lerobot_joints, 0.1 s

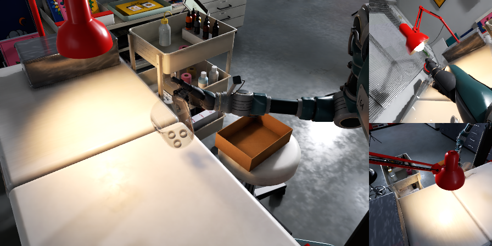R joints -15 22 5 103 131 -11 -31, 523 -226 804, 68 73 -10, 73 -66 20, 0, tips 65 95 79, 22 48 66, 5 49 64, -12 47 63, -29 47 69. Torso joints 623. Camera 366 511 1387, 12 -75 -65, -99 -17 1
{"j1.pos": -15.5, "j2.pos": 22.1, "j3.pos": 5.1, "j4.pos": 103.4, "j5.pos": 130.5, "j6.pos": -10.8, "j7.pos": -30.6, "grip.pos": 0, "thumb_x.pos": 65.0, "thumb_y.pos": 95.3, "thumb_z.pos": 79.2, "index_x.pos": 22.2, "index_y.pos": 48.1, "index_z.pos": 65.8, "middle_x.pos": 4.9, "middle_y.pos": 49.1, "middle_z.pos": 63.8, "ring_x.pos": -12.3, "ring_y.pos": 46.9, "ring_z.pos": 63.4, "little_x.pos": -29.2, "little_y.pos": 46.7, "little_z.pos": 68.8, "t1.pos": 622.8}

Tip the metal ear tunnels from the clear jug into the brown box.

{"j1.pos": -23.7, "j2.pos": 26.7, "j3.pos": 12.1, "j4.pos": 107.6, "j5.pos": 130.0, "j6.pos": -13.5, "j7.pos": -29.7, "grip.pos": 0, "thumb_x.pos": 64.1, "thumb_y.pos": 95.8, "thumb_z.pos": 78.8, "index_x.pos": 22.3, "index_y.pos": 48.7, "index_z.pos": 64.4, "middle_x.pos": 4.9, "middle_y.pos": 49.2, "middle_z.pos": 61.4, "ring_x.pos": -12.3, "ring_y.pos": 46.8, "ring_z.pos": 61.4, "little_x.pos": -29.2, "little_y.pos": 46.7, "little_z.pos": 68.8, "t1.pos": 622.9}
